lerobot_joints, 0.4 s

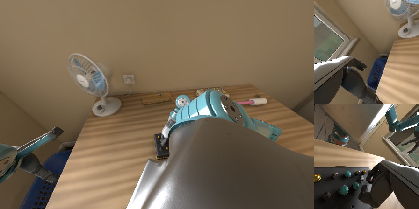R joints -47 28 48 132 93 -85 -79, 178 -357 53, 3 6 -100, 36 93 6, 7, tips 18 31 107, 18 63 108, 6 43 74. L joints 79 2 -66 107 34 -115 78, 471 -43 225, 0 0 -100, -100 0 0, 96, tips 15 12 123, 21 -106 124, 4 -106 125. Torso joints 251. Base. Head -68 42. Camera 123 -77 562, 28 -69 -67, -93 -38 0
{"right_j1.pos": -46.7, "right_j2.pos": 27.8, "right_j3.pos": 48.4, "right_j4.pos": 132.5, "right_j5.pos": 92.7, "right_j6.pos": -85.1, "right_j7.pos": -79.2, "right_grip.pos": 7, "right_thumb_x.pos": 17.5, "right_thumb_y.pos": 31.2, "right_thumb_z.pos": 106.8, "right_index_x.pos": 17.6, "right_index_y.pos": 62.9, "right_index_z.pos": 108.3, "right_middle_x.pos": 6.2, "right_middle_y.pos": 43.3, "right_middle_z.pos": 73.7, "left_j1.pos": 79.1, "left_j2.pos": 2.1, "left_j3.pos": -66.2, "left_j4.pos": 107.0, "left_j5.pos": 33.5, "left_j6.pos": -115.3, "left_j7.pos": 78.1, "left_grip.pos": 100, "left_thumb_x.pos": 15.2, "left_thumb_y.pos": 12.0, "left_thumb_z.pos": 123.1, "left_index_x.pos": 21.2, "left_index_y.pos": -105.6, "left_index_z.pos": 124.2, "left_middle_x.pos": 4.1, "left_middle_y.pos": -106.2, "left_middle_z.pos": 125.3, "t1.pos": 250.5, "forward.pos": 0.0, "left.pos": 0.0, "turn_left.pos": 0.0, "pan.pos": -67.8, "tilt.pos": 41.8}

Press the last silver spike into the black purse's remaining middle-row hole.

{"right_j1.pos": -46.9, "right_j2.pos": 27.8, "right_j3.pos": 48.9, "right_j4.pos": 133.0, "right_j5.pos": 93.0, "right_j6.pos": -85.2, "right_j7.pos": -78.8, "right_grip.pos": 8, "right_thumb_x.pos": 17.6, "right_thumb_y.pos": 31.3, "right_thumb_z.pos": 106.7, "right_index_x.pos": 17.4, "right_index_y.pos": 62.7, "right_index_z.pos": 108.1, "right_middle_x.pos": 6.2, "right_middle_y.pos": 43.5, "right_middle_z.pos": 74.0, "left_j1.pos": 79.1, "left_j2.pos": 2.1, "left_j3.pos": -66.2, "left_j4.pos": 107.0, "left_j5.pos": 33.5, "left_j6.pos": -115.3, "left_j7.pos": 78.1, "left_grip.pos": 100, "left_thumb_x.pos": 15.2, "left_thumb_y.pos": 12.0, "left_thumb_z.pos": 123.1, "left_index_x.pos": 21.2, "left_index_y.pos": -105.6, "left_index_z.pos": 124.2, "left_middle_x.pos": 4.1, "left_middle_y.pos": -106.2, "left_middle_z.pos": 125.3, "t1.pos": 250.5, "forward.pos": 0.0, "left.pos": 0.0, "turn_left.pos": 0.0, "pan.pos": -67.6, "tilt.pos": 41.9}
